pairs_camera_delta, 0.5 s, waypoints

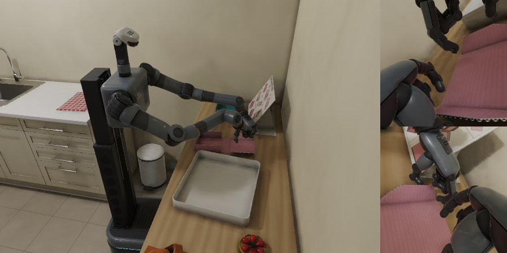R 313 75 1614, 2 85 53, 83 -31 47, 44, tips 18 5 120, 27 86 122, 6 44 75, -13 40 66. L 378 64 1729, 13 92 36, -48 -26 84, 28, tips 17 -16 107, 27 -77 109, 6 -44 75, -13 -40 67. Base. Camera 1851, -3 -85 -53

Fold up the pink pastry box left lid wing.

R: position x=-112 y=-17 z=+12 rotation rx=+0.3 ry=-1.4 rz=-0.5 thumb thumb_x=-1 thumb_y=+0 thumb_z=+0 index index_x=+0 index_y=+1 index_z=+0 middle middle_x=+0 middle_y=-1 middle_z=+0 ring ring_x=+0 ring_y=+0 ring_z=+0 | L: position x=+0 y=+6 z=+5 thumb thumb_x=+0 thumb_y=+0 thumb_z=+0 index index_x=+0 index_y=+0 index_z=+0 middle middle_x=+0 middle_y=+0 middle_z=+0 ring ring_x=+0 ring_y=+0 ring_z=+0 | base forward=+0 left=+0 turn_left=+0.0
